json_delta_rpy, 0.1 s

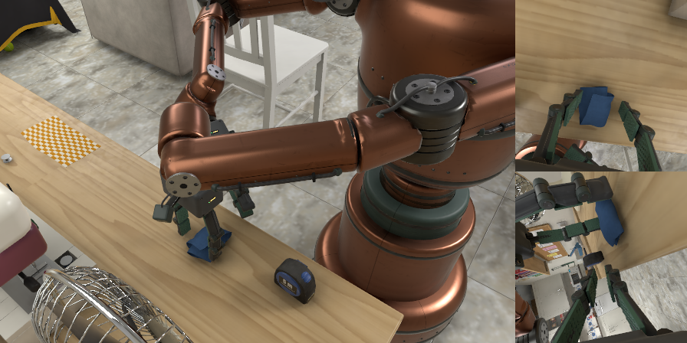R 534 -201 803, 41 86 -29, -13 -26 -96, 19. L 639 -230 781, 0 -4 -100, -7 -100 4, 74. Camera 971 173 1466, -56 -43 -71, -61 80 -1

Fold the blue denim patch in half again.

{"left": {"position": {"x": 1.0, "y": 3.4, "z": 3.1}, "rotation": {"roll": -2.4, "pitch": 0.2, "yaw": 0.0}, "grip": 0.45}}
